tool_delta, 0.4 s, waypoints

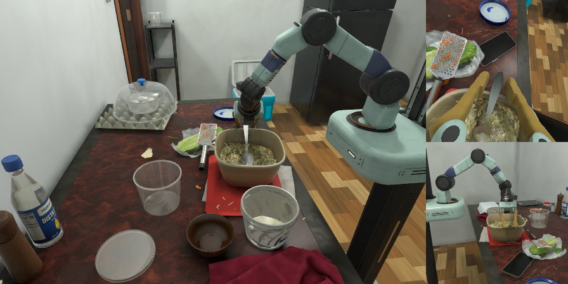R 107 411 810, 3 77 64, 100 -1 -3, 32. Camera 1281, -1 51 86, 100 1 0

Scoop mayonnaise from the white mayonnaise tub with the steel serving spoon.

R500500500500500501468
